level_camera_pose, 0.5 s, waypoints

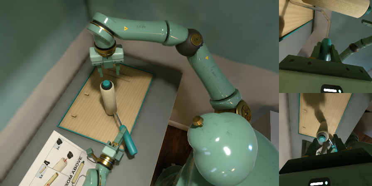R -89 583 459, 0 100 0, 98 0 19, 52. L -30 761 284, 46 0 89, 0 -100 0, 31. Base. Camera 911, 4 84 53, 100 -5 0
R478646365500600500598500519052 L493690321546500589500400500031 B500500500

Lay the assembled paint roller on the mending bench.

R493646385500600500598500518061 L493690321546500589500400501021
